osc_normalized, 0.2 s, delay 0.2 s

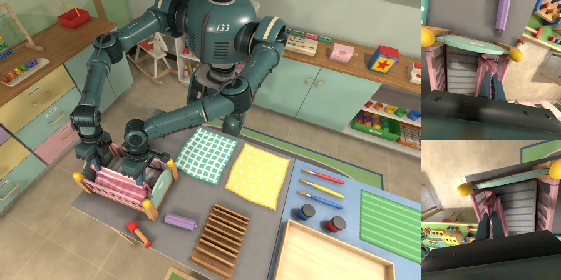R 669 -116 160, 29 4 -96, -94 -17 -29, 7. L 639 48 159, 28 4 -96, 94 16 29, 4. Base. Camera 806 393 846, -52 -27 -81, -50 86 4

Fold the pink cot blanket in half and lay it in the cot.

[-0.067, -0.008, -0.067, -0.006, 0.042, -0.011, 0.87, -0.070, -0.011, -0.069, 0.002, 0.045, -0.003, 1.00, 0.000, 0.000, 0.000]
